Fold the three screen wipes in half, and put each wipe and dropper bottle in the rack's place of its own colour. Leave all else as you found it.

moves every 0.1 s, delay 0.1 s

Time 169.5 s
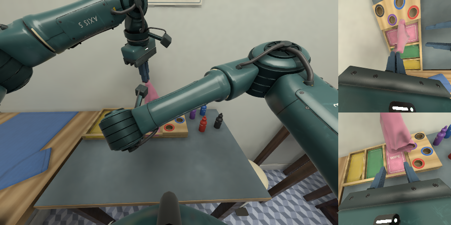C537 R478568333498558582600500503050e549516308 L477540357500597524456522413002e420512303 E500537

hold
hold
hold
hold
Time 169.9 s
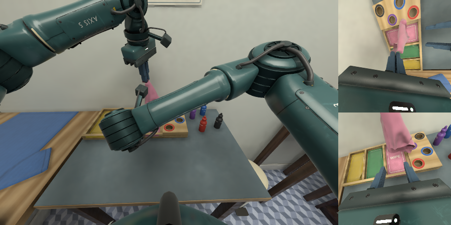C537 R478568333498558582600500503050e549516308 L477540357500597524456522413002e420512303 E500537

hold
hold
hold
hold
L500500500500502501500
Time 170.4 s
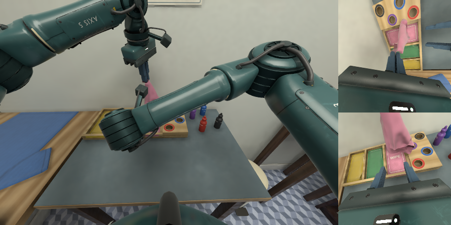C537 R478568333498558582600500503050e549516308 L477540357500597524456522413002e420512303 E500537

R501499499501500500500 L500499500500505502500
R502499498501499500500 L500498500499508503500
R502499498501499500503 L500498500499511503500
R502499498502498500500 L500498500499514504500
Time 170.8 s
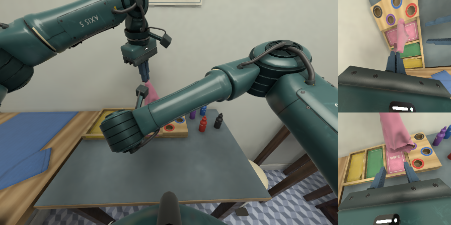C537 R478568333497557582600500503050e549516308 L477540357499597524449520416002e420512303 E500537

R502499498502498500496 L499498500500516505500
R502498498502498500500 L499498500500517505500
R502498498502498500500 L499498499500516504500
R502498498503497500500 L499498499500516504500
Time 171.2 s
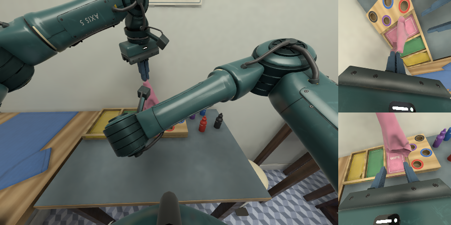C537 R479567332495555584600500506048e550515308 L476539357498597524428515432002e421512303 E500537

R503498499503497500500 L499497499500517504500
R503498499502498500500 L499497500500517504500
R503497499502498500503 L499497500500517504500
R503497499502497500500 L499497500500516504500
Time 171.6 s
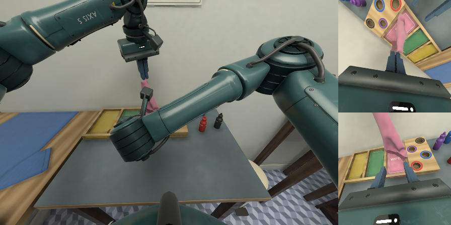C537 R480567331492552585600500510048e552514308 L476538357498597524415511449002e420511303 E500537

R503497500502497500494 L499497499500516503500
R503498500503497500500 L499498499500517503500
R503498500503496500500 L499498499500517503500
R503497499502496501500 L499498499499516503500
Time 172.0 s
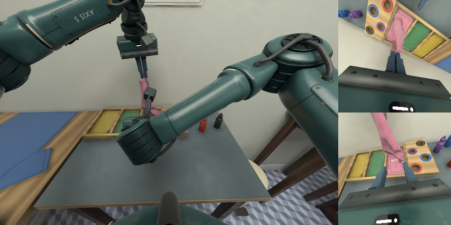C537 R481565331488549587599499514045e555513308 L476537357499597525404506471002e420511303 E500537

R504497499502497501500 L499498499499516503500
R504497500502497500500 L499498499500517503500
R504498501503496500497 L498497499500517503500
R504497502503495501507 L498497498500517504500
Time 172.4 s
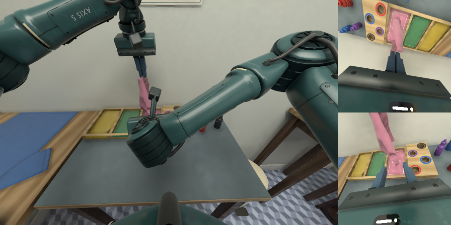C537 R483564331483546587598500519045e558512308 L475536357501597524400502495002e419512303 E500537

R504497501502495501500 L498498497500516504500
R503497501502495501500e510495497 L498498497500516503500
R503497501503496500500 L497498497500517503500
R502496501503496500500 L496498497501517503500
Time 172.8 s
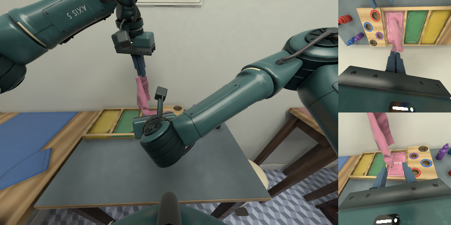C537 R485563331476542588596500527042e563511307 L475535356502597524403496523002e418512302 E500537

R502496501503495501503 L497498496501517503500
R501496502503495501500 L497497496500517502500
R500497503503496501495 L497497495500516502500
R499497504503495501500 L495496493501516503500e492497495
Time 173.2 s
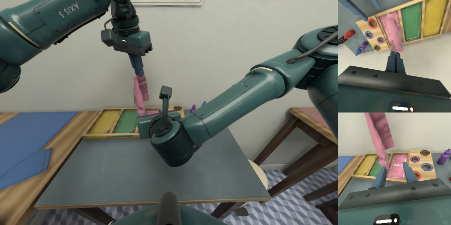C537 R485561332470537588594499533044e567510306 L473533354504597524412493546002e415512302 E500537

R499496506503495501500 L495496491501516503500
R500494508503496501500 L495495490501515503500
R500495508503497501500 L495496491500513502500
R500496507502497501500 L497497492500510502500
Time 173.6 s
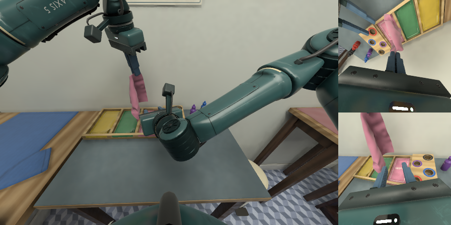C537 R485559335463533587592499539040e571511306 L471532350506597524425488565002e412512300 E500537

R499498505501498501500 L498498494500507501500
L499499497500504501500
hold
hold
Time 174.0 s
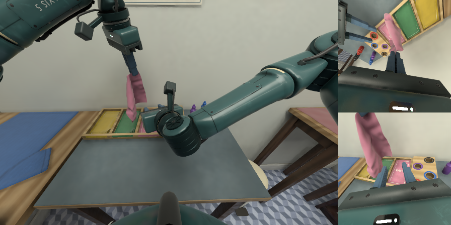C537 R485558336461531587591499541040e573511305 L471531348506597524431487571002e410512299 E500537

hold
hold
hold
hold
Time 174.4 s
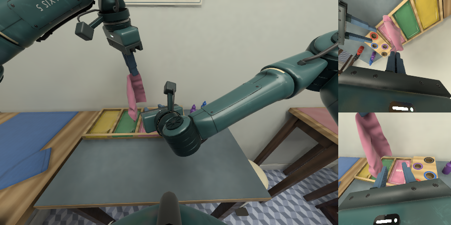C537 R485558336461531587591500541040e573511305 L471531348506597523431487571002e410512299 E500537

hold
hold
hold
hold
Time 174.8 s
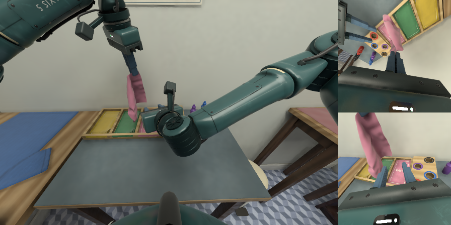C537 R485558336461531587591500541040e573511305 L471531348506597524431487571002e410512299 E500537

hold
hold
R499499502500498500500
R499498504499495500500
R499498506498493499500
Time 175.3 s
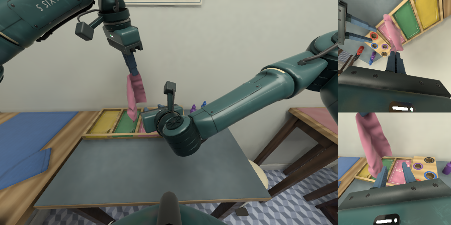C537 R484558337460531586591500542040e574511305 L471531348506597524431487571002e410512299 E500537

R497498508498492499503
R496498510498490499500e516496494
R496498511497489498495
R495498510497489498500
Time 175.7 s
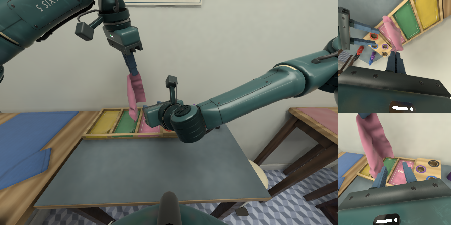C537 R483558340451534580585500553043e580511303 L471531348506597524431487571002e410512299 E500537

R494499510497489498500
R495500510498490498500
R494500509498491498500
R494500509498493499500
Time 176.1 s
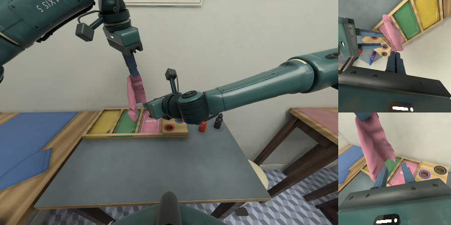C537 R481557344440539570576499565038e585510301 L471531348506597524431487571002e410512299 E500537

R494500509498493499503
R494501508499494499500
R493500507499495499497
R492502507499495499500
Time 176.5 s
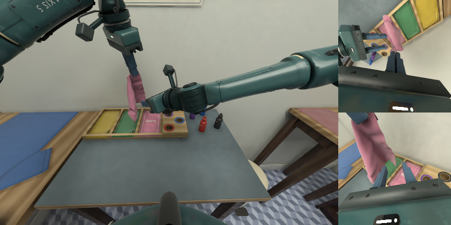C537 R478557348434542562569500573041e585509301 L471531348506597524431487571002e410512299 E500537

R492503507499495499500
R491506506499496499500e490497502
R490506505500497499500
R490506504500497499500
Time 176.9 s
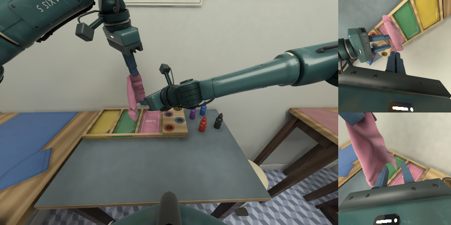C537 R475558350431544558564500577035e582508302 L471531348506597524431487571002e410512299 E500537

R491506504
R493505503499499500500
R495503502
hold
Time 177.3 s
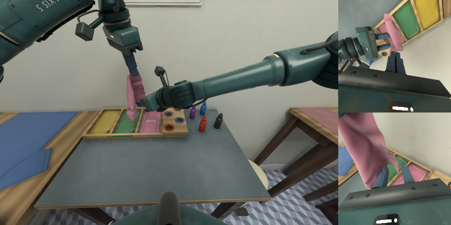C537 R471561352429545555561500579035e578509303 L471531348506597524431487571002e410512299 E500537

hold
R500500500
hold
hold
R500500500500500500492
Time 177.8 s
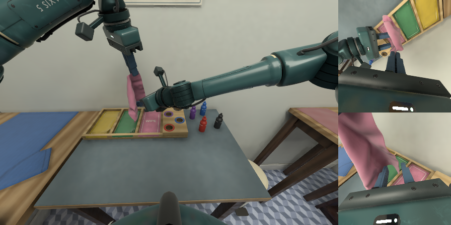C537 R470562353429545555561500579035e577509304 L471531348506597524431487571002e410512299 E500537

hold
R500500500500500500492
R500500500500500500493
hold
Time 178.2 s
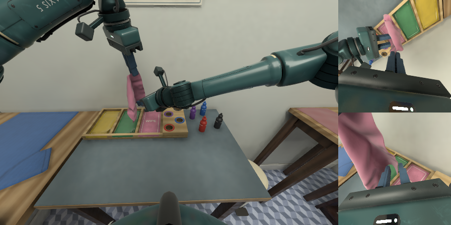C537 R470562353429545555561500579022e577509304 L471531348506597524431487571002e410512299 E500537

hold
R500500500500500500492
hold
R500500500500500500497
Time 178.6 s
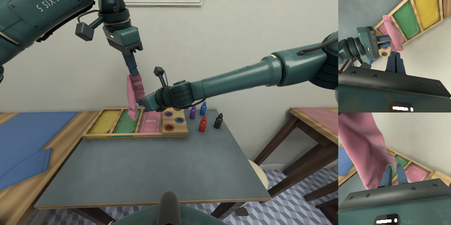C537 R470562353429545555561500579012e577509304 L471531348506597524431487571002e410512299 E500537

hold
R500500500500500500497
hold
R500500500500500500497
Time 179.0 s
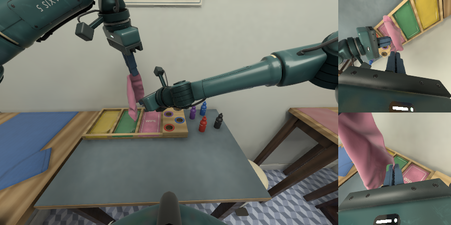C537 R470562353429545555561500579002e577509304 L471531348506597524431487571002e410512299 E500537

hold
hold
hold
hold
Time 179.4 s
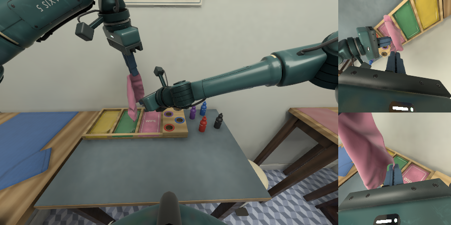C537 R470562353429545555561500579002e577509304 L471531348506597524431487571002e410512299 E500537

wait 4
R500500497500501499500 L499500500
R500500494500502499500 L498500500
R500499490499504499500 L496500499499499501500
R501499487499505498500e495491497 L495500498498499502500e499494497
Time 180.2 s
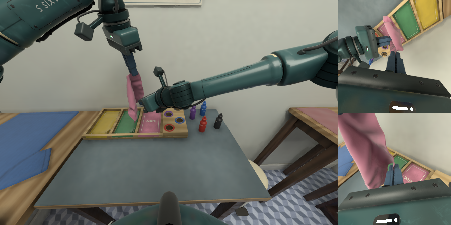C537 R470562352430545555562500579002e577509303 L471531348506597524431487571002e410512299 E500537

R501498484498506497500 L494501498497499502500
R501498483498508497500 L494501497497499502500e498493496
R501499483497508497500 L494502497497499502500
R500499482497507497500 L493501496498499502500
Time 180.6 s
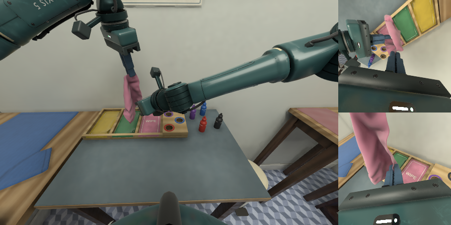C537 R471561345437549561569499572002e574505302 L468532347503598520430488570002e410510298 E500537

R499499482497507498500e487487494 L493502496497499502500
R499500482497508497500 L493502496497499502500e498496496
R500500482497508497500 L494502495497500501500
R499499481497507497500 L494501494497500501500e496494494
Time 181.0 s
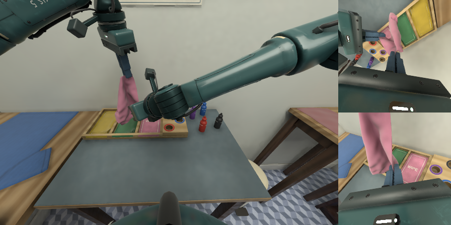C537 R471561338446554565577499564002e569499300 L465532346500599516429489570002e409509297 E500537

R498499482496507497500 L494503494497500501500
R498499482495507497500 L493502494497500501500
R497499481495507497500 L493503493496500500500
R496500481495506497500 L493504493496500500500
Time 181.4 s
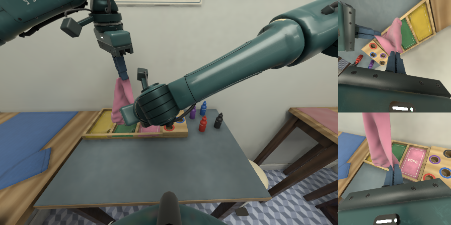C537 R470559330455560567583499556002e563494297 L463533343499599511430491570002e407507295 E500537

R495500481495506497500 L493505492496500500500
R495499482495506497500e482490492 L493505492496500500500
R495500481495507497500 L493506492496500500500
R494500481495507497500 L494506492496499500500
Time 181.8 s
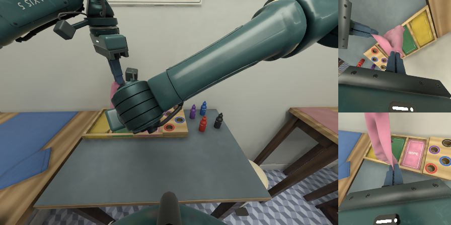C537 R468559322464566566588499548002e556491295 L460536339499600505430496571002e404509294 E500537

R494500481494506497500 L494507492496499499500
R494499481493506497500 L494506491496500499500
R493500481494506498500 L493507491496500500500
R493500481494506498500 L493507491497500500500
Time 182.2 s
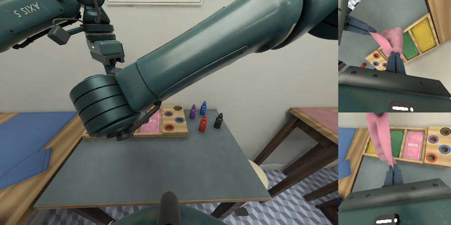C537 R466558315474573564592499539002e549488292 L458539335500600498430502571002e401511293 E500537

R493500480493506498500 L493508491497500500500
R493499480492506498500 L493508491496500500500
R492500480492506498500 L494509490496501500500
R491500480492505498500 L494510490496501500500
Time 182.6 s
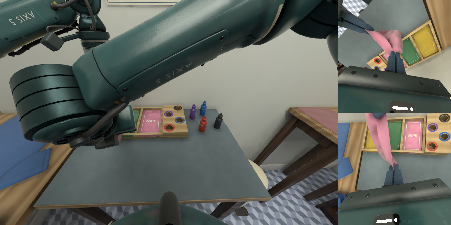C537 R464558308481578559595500532002e543488291 L455542331500600492430505571002e398514292 E500537

R491499479492505498500 L493511490497501500500
R491499479492505498500 L494512490497501499500
R490499479491506498500 L494512490496502499500e491505494
R490498480491506498500 L494513489496502500500
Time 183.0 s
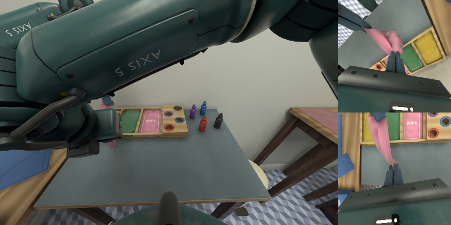C537 R460558300488585552597500524002e536489289 L453547326500599486431510572002e395517291 E500537

R490498483492505499500 L494512491497502500500
R491499485493504499500 L495511492498502500500
R493500488494503500500 L496509494498501500500
R495500491496502500500 L498507497
